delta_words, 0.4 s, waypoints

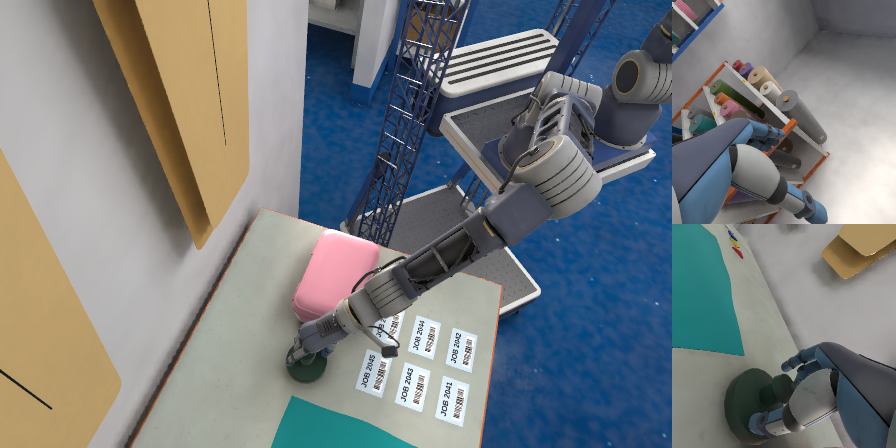R 30 907 335, -23 97 -8, -90 -25 -35, 41, tips 12 3 105, 13 76 105, 5 37 62, -9 34 55. L 793 387 398, -53 -15 -84, -85 11 52, 81, tips 13 10 103, 18 -89 104, 3 -89 105, -11 -90 102. Camera 953, 7 81 58, 100 -9 0

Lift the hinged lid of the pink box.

R right 8 up 25 away 2 tipright 1 close 1t500500500i500500500m500500500r500500500 L right 0 tipaway 0
